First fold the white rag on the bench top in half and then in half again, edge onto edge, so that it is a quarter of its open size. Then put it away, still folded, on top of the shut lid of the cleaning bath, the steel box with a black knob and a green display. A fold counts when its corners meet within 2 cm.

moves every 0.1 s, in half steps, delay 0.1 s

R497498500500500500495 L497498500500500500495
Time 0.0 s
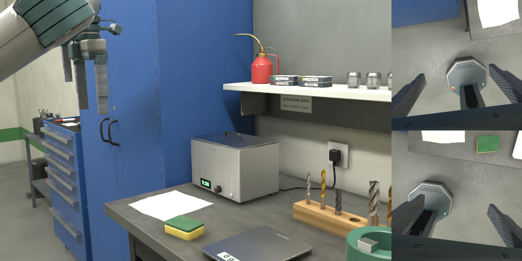C511 R433535508500600500556500417128e440482424 L400521589500600500556500417128e337476641

R501506504501500499500 L500508497501500499500e501498499
R509518508503498497487 L508524494503500494489e497488494
R519540515504496496500 L521548487507502490500e503494494
R529560522507494493488 L535574481510502484487e515508493
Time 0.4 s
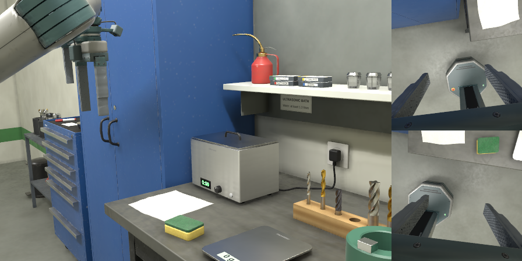C511 R434537508500600501556500417112e441482424 L401523588501600501556500417112e337476640

R540578531507492490500 L548596474512502479500e531524494
R547590535510490487486 L556612471515502476487e541536492
R551598539510490487500 L559620468515502473500e549544490
R553602540513490487487 L560622467517504472487e555546484
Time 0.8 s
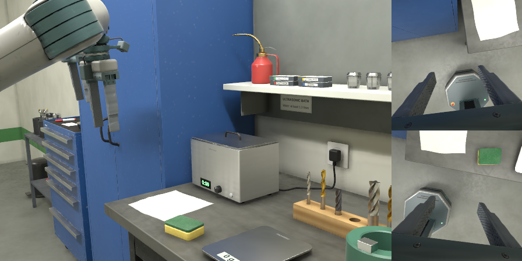C511 R441550513505600505560501420086e444487425 L409538584512599508555500417086e341478639

R553602540513488487500 L560624464517504472500e559550480
R553604540514488486487 L560622464517504472487e563554475
R554604542513488484500 L559622465515504473500e568558468
R553604543513490484486 L559622465515504473487
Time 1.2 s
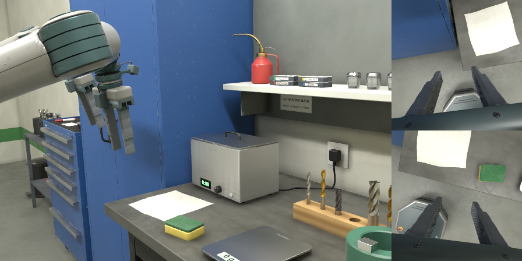C511 R450567519511599512565502424059e447496427 L420559579527595517554500416060e350485636

R553604543511490486500 L559622465517502472500
R553604543511490486488 L560622464517502472487
R554602542513488487500 L560622464517504472500
R553600540514488486490e514554520 L562620465517504472489
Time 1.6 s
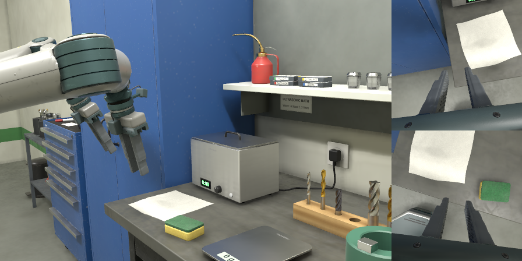C511 R459584526517597518569501428033e450505430 L430579573540588525553500415034e362495629

R551594539513490487500e513550521 L559616465515504473500
R546588536510492487495 L553608468515502473496
R537572531508492489500 L544590473512502479500
R529556525507494490500 L532566481510502482500
